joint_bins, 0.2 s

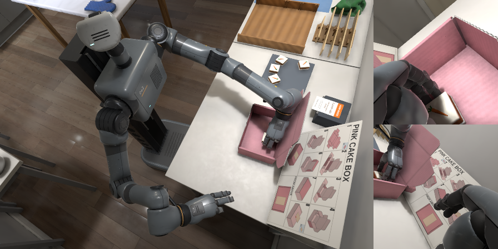R joints 3 42 30 123 77 -83 -21, 511 -377 987, 28 19 -94, 77 53 34, 96, tips 16 -13 122, 29 106 124, 6 107 125, -13 40 67. L joints 68 14 -40 45 85 -78 -64, 667 -14 829, -1 0 -100, 9 100 0, 44, tips 18 -17 124, 26 -77 125, 6 -77 125, -14 -43 56. Torso joints 581. Base. Camera 563 -433 1768, -28 37 -89, 93 32 -17

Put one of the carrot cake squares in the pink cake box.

128 128 127 127 128 128 128 255 128 128 128 128 128 128 128 128 128 128 128 128 129 125 128 122 128 129 124 78 128 128 128 128 128 128 128 128 128 128 128 128 128 128 128 128
